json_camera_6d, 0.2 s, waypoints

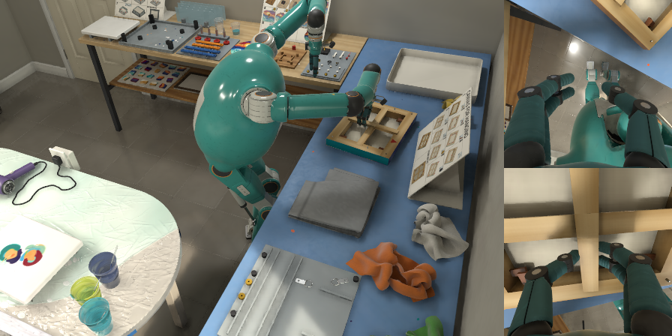R 505 -210 1950, 1 81 58, -55 49 -67, 22, tips 0 -19 145, 12 20 147, -12 20 146. L 275 -429 1908, 7 74 67, -3 68 -74, 40, tips 0 29 146, 12 -28 147, -12 -28 147. Base. Camera 2027, -7 -74 -67
{"right": {"position": [0.505, -0.210, 1.950], "rotation": [0.833, 0.311, -0.457, -0.553, 0.491, -0.673], "gripper": 0.022, "thumb": [0.000, -0.019, 0.145], "index": [0.012, 0.020, 0.147], "middle": [-0.012, 0.020, 0.146]}, "left": {"position": [0.275, -0.429, 1.908], "rotation": [0.997, -0.030, -0.073, -0.033, 0.676, -0.736], "gripper": 0.040, "thumb": [0.000, 0.029, 0.146], "index": [0.012, -0.028, 0.147], "middle": [-0.012, -0.028, 0.147]}, "base": [0.000, 0.000, 0.000]}

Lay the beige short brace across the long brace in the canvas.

{"right": {"position": [0.505, -0.207, 1.953], "rotation": [0.832, 0.311, -0.459, -0.551, 0.560, -0.619], "gripper": 0.008, "thumb": [0.000, -0.002, 0.139], "index": [0.012, 0.003, 0.141], "middle": [-0.012, 0.006, 0.141]}, "left": {"position": [0.275, -0.429, 1.908], "rotation": [0.997, -0.030, -0.072, -0.033, 0.676, -0.736], "gripper": 0.040, "thumb": [0.000, 0.029, 0.146], "index": [0.012, -0.028, 0.147], "middle": [-0.012, -0.028, 0.147]}, "base": [0.000, 0.000, 0.000]}
